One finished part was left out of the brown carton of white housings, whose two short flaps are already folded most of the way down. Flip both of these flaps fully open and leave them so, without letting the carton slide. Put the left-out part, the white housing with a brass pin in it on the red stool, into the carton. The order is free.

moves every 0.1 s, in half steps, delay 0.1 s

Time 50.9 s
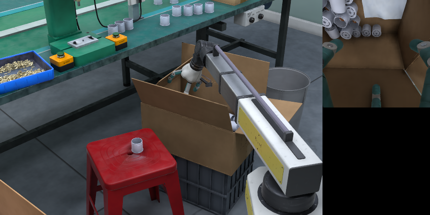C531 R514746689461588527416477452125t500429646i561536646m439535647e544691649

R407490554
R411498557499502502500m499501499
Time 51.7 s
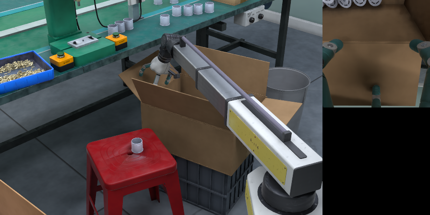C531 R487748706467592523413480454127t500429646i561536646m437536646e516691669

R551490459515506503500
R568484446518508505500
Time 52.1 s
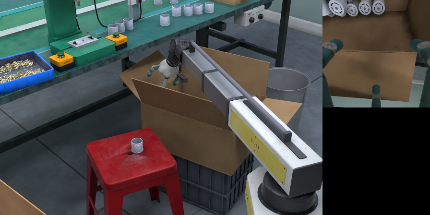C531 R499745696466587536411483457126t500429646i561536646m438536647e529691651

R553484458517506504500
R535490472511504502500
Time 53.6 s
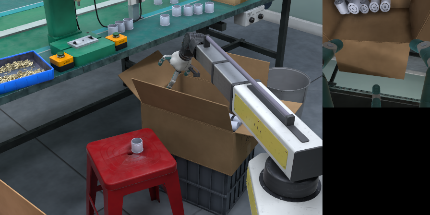C531 R508727690465582545410484458126t500429646i561536646m438536647e537676639

R500448500e501456498
R500448500e500456500
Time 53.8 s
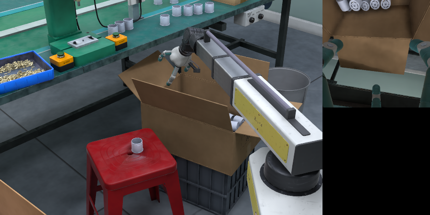C531 R508722690465582545410484458126t500429646i561536646m438536647e537671639

R500446500e501456498
R501446498e501454498
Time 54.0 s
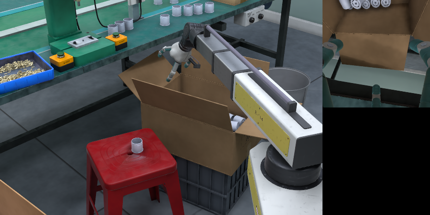C531 R508717690465582545410484458126t500429646i561536646m438536647e537666639

R500448500e501454498
R500454500e498454503
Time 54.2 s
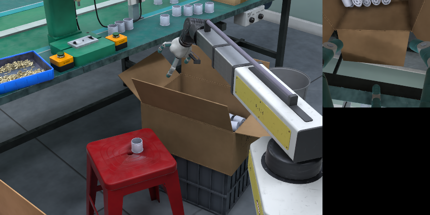C531 R508712690465582545410484458126t500429646i561536646m438536647e537661639

R500464500e497460505
R500480500
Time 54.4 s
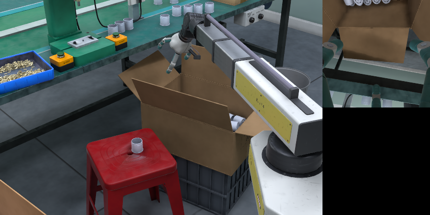C531 R508708690465583544410485459126t500429646i561536646m438536647e537657640

hold
hold
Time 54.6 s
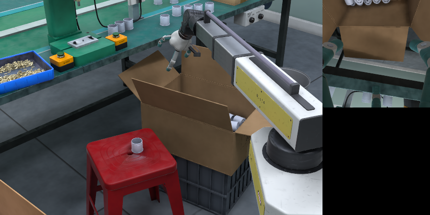C531 R508707690466583544410485459126t500429646i561536646m438536647e537656640

R491500473501502503500t500503500i497498500m501499499
R484498444501502506500t500506500i494496500m504498499
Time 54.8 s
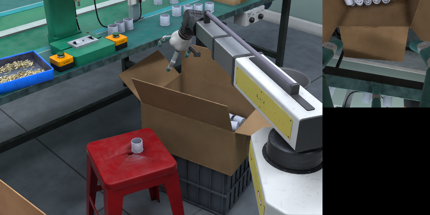C531 R507707688465583544410484459125t500430646i561535646m439535647e536656638

R476494415501502506500t500509500i492495500m507496499
R470494402500504507500t500510500i491494500m509495500
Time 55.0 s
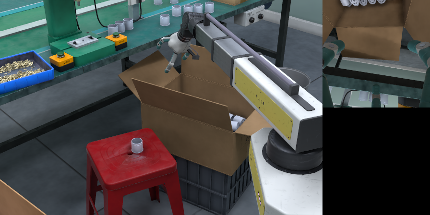C531 R505707680464582545410482460115t500435646i556532646m442533646e535656629

R468492391500504507500t500508500i490494500m509495500
R466494390500504507500t500506500i495497500m506497500
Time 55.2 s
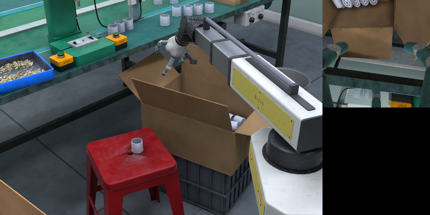C531 R501706668462581545410480461102t500441646i550529646m448530646e533656618

R468494391500504507500t500505500i495497500m505497500
R468496391500504507500t500503500i499500500m501499500
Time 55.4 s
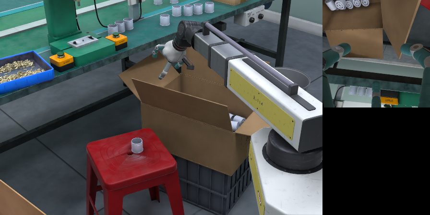C531 R498705657461580546410478463096t500444646i548527646m451529646e532656606

R466496390500504507500t500503501i487493500m513492500
R465496392498504506500t500497500i498499500m502499500
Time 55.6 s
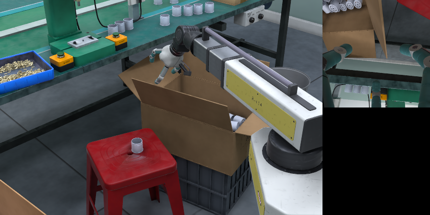C531 R495705645460579547410476464091t500446647i545526646m453527646e530656594

R467496393498504506500t500499500m501499500
R467496393498504506500t500501500i501501500m501500500
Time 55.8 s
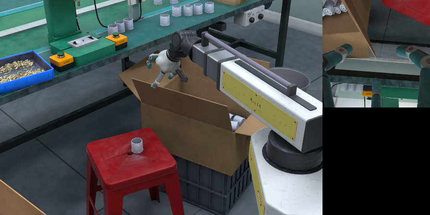C531 R491704634459578547410474466088t500444647i543525646m456525646e528656583

R468498391498504506500t500504500i503502500m499501500
R466498390498504506500
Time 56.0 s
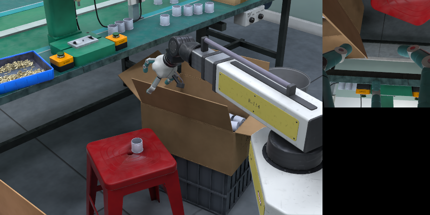C531 R488704622459578547410472468087t500446647i543525646m456525646e527656572

R465498392498502506500i502501500
R468498396500502504500
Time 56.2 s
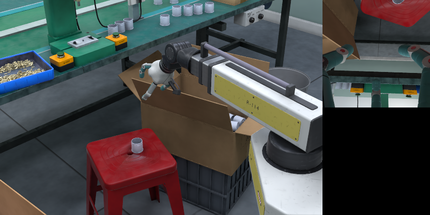C531 R484703610458577548410470469088t500447647i545526646m455526646e525656562

R475498417500502504500
R482500440498502503500
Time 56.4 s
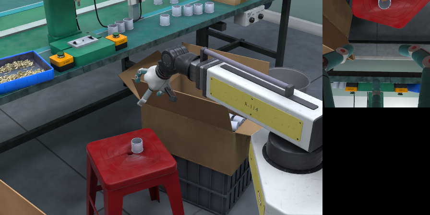C531 R482703601457577548410469470088t500448647i545526646m455526646e524656553

R491502470
hold
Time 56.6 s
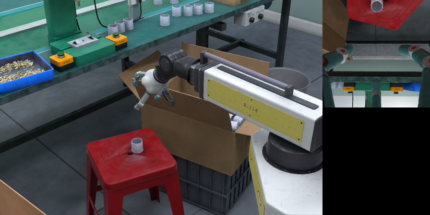C531 R480703597457577548410468471088t500448647i545526646m455526646e523656550

R500500500
hold
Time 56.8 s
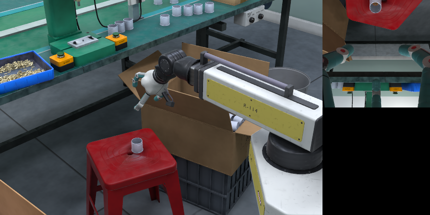C531 R480703597457577548410468471088t500448647i545526646m455526646e523656550

hold
R500506500e501506498
R500514500e501516498
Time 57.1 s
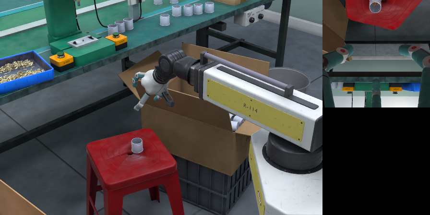C531 R480703597457577548410468471088t500448647i545526646m455526646e523656550

R500526500e501528498
R500536500e501536498
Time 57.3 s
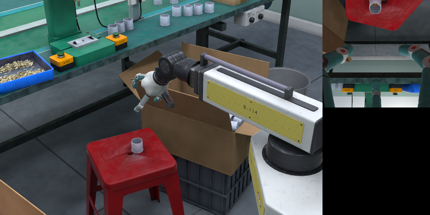C531 R480706597457577548410468471088t500448647i545526646m455526646e523659550

R500546500e499542502
R500554500e496546502
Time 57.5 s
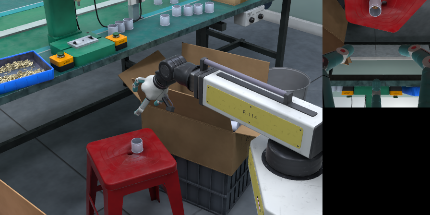C531 R480711597457577547410468471088t500448647i545526646m455526646e523663550

R500556500e495546504
R500554500e498546503
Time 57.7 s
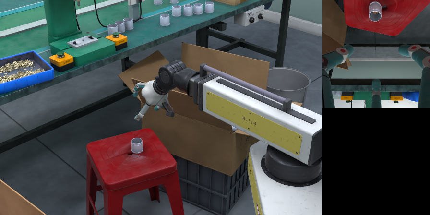C531 R480716597458578547410468471088t500448647i545526646m455526646e523668550

R500554500e499544502
R500552500e500544500
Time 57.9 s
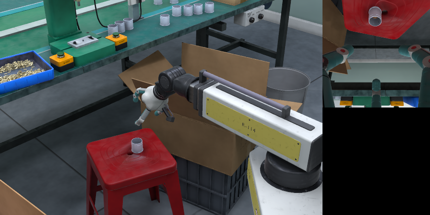C531 R481721597458578547410469471088t500448647i545526646m455526646e523673550

R500554500e499544502
R500552500e500544500
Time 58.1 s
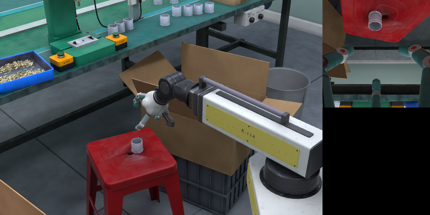C531 R481726597458578546410469471088t500448647i545526646m455526646e523678550

R500552500e500546500
R500552500e500546500
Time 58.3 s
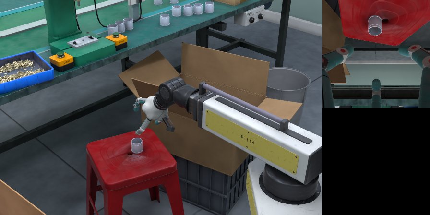C531 R481731597458578547410469471088t500448647i545526646m455526646e523683550

R500554500e499546502
R500552500e500546500
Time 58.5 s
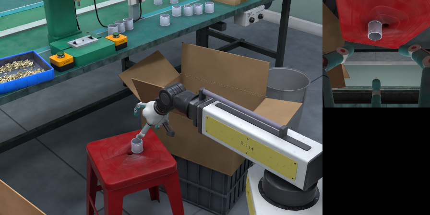C531 R481736597458578546410469471088t500448647i545526646m455526646e523688550

R500552500e500546500
R500552500e500546500
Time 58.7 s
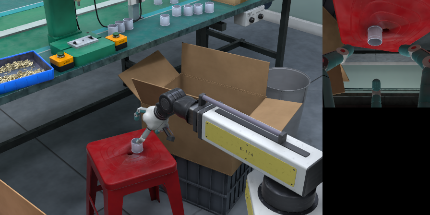C531 R481741597458578547410469471088t500448647i545526646m455526646e523693550

R500554500e499546502
R500552500e500546500
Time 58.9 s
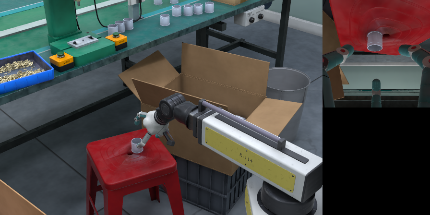C531 R481746597458578546410469471088t500448647i545526646m455526646e523698550

R500552500e500546500
R500548500e501546498
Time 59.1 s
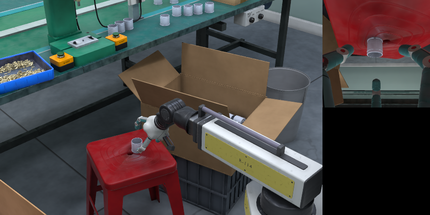C531 R481751597458578547410469471088t500448647i545526646m455526646e523703550

R500540500e503546495
R500530500e503534495
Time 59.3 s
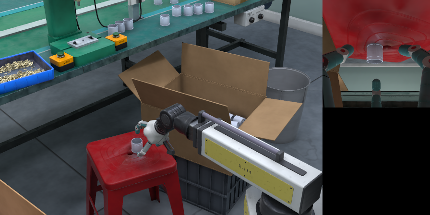C531 R480756597457577547410468471088t500448647i545526646m455526646e523708550

R500516500e502518497
hold
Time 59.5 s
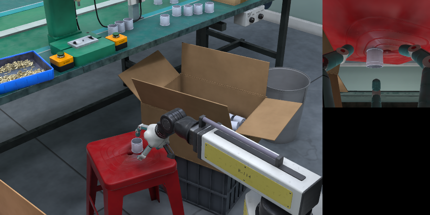C531 R480758597457577548410468471088t500448647i545526646m455526646e523710550

hold
R492500512
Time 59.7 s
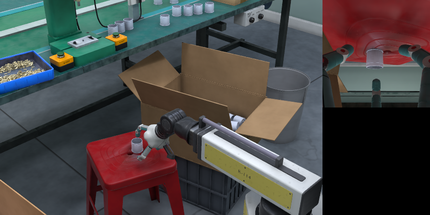C531 R480758597457577548410468471088t500448647i545526646m455526646e523710550

R482504524498500499500
R472512539494500494500
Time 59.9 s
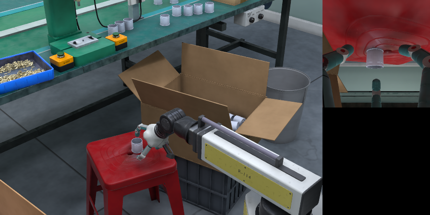C531 R479758599457577547410468471088t500448647i545526646m455526646e521710552

R467520548488500490500t500502500i498499500m502499500
R471526541484500487500t500505500i496497500m504497500
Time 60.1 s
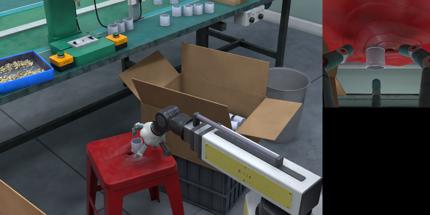C531 R475760604460581544409470472088t500448647i545526646m455526646e516710559

R480524527485500486500t500506500i494496500m506496500
R489518514489500488500t500508500i492495500m508495500
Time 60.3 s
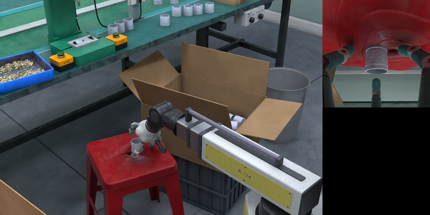C531 R473763607464585539407473474080t500452647i542524646m458524646e511710565

R496512507493500493500t500510500i491495500m509495500
R499506502495500497500t500505500i496498500m504498500
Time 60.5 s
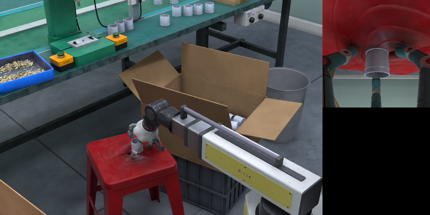C531 R473764608468587537406476474070t500456646i537522646m463521646e509710567

Rt500505500i496497500m504498500
Rt500504500i497497500m504498500
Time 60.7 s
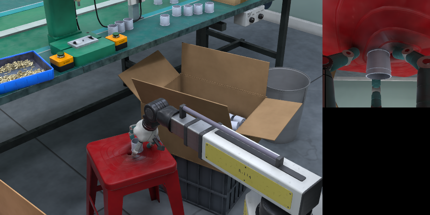C531 R473764608469588537406477474065t500459646i534521646m465520646e509710568

hold
R496502500i497497500m504498500
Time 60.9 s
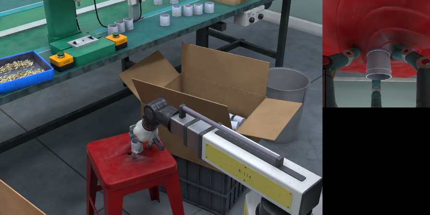C531 R473764608469588536406477474060t500461646i532520646m468519646e509710568

Rt500504501i497497501m504498500
Rm504498500
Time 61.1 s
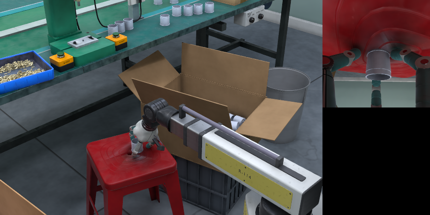C531 R473764608469588536406478474057t500462646i530518646m470518646e509710568

R496500500i497497500m504498500
Rt500504500i496497500m504498500
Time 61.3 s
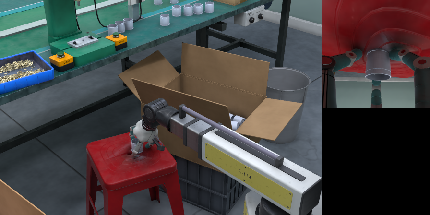C531 R473764608469588536406477474052t500464646i528517647m472517646e509710568

Ri496497500m504498500
Rt500504500i501500500m504497500
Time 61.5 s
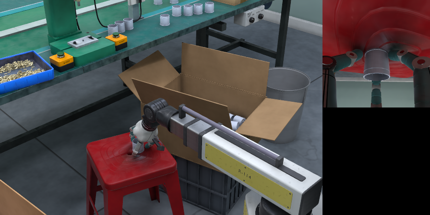C531 R473764608469588536406477475048t500467646i527516647m473516647e508710568

Rt500503501m499500500
Rt500504501m499501500
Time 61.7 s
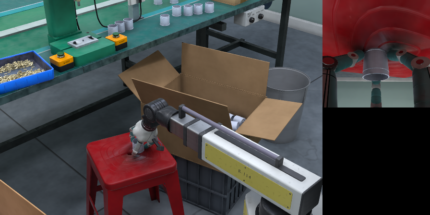C531 R472764608468588536406476475046t500468646i527516646m474515647e509710568

R501500498t500501500i497498499m504498499
Rt500505498i489494497m511494497
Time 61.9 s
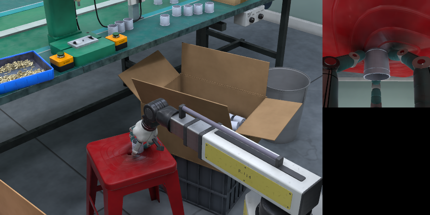C531 R472764608468588536406476475046t500470647i528516646m473515647e509711568

Rt500509496i483490494m517490493
Rt500511496i483490494m516491493
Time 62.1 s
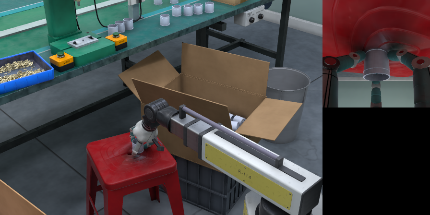C531 R473764608468588536406476475042t500470646i526515646m476513646e509711568

hold
Rm515493494
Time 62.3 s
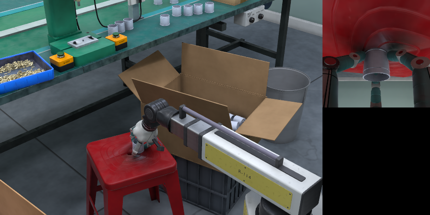C531 R473764608467588536406476475041t500471646i526515646m476512646e509711568

hold
Ri485490493
hold
R499496502
R499490502e498490499
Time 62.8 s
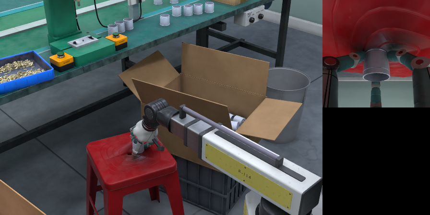C531 R473764608468588536406476475041t500470646i526515646m477512646e509710568

R500480500e498480499
R500468500e501470498
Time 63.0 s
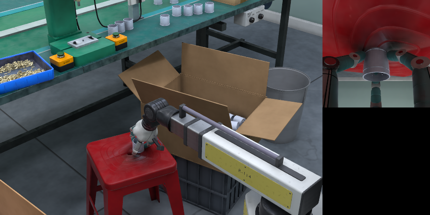C531 R473763608468588536406476475041t500470646i526514646m477512646e509709568

R500458500e501460498
R500450500i485489494m513493495e502456497
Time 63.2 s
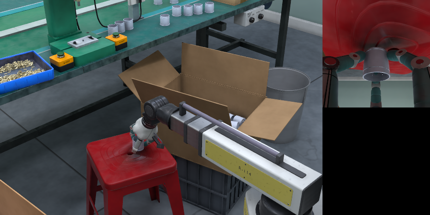C531 R473759608467587536406476475041t500470646i526514646m477512646e509704568

R500442500e504454493
R500442500e504454493
